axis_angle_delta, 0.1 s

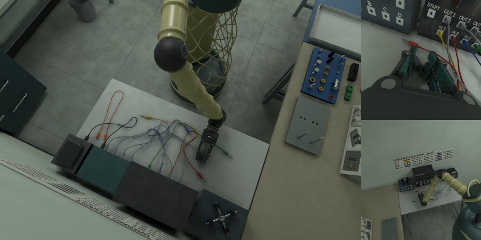R 851 -392 30, 70 -63 -34, -67 -75 0, 29. Base. Camera 983 -580 1175, -30 13 -95, 34 94 2

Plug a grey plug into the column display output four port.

position: 0.0 0.0 0.1; rotation: 0.02 0.25 0.97 2.1
base: 0.0 0.0 0.0
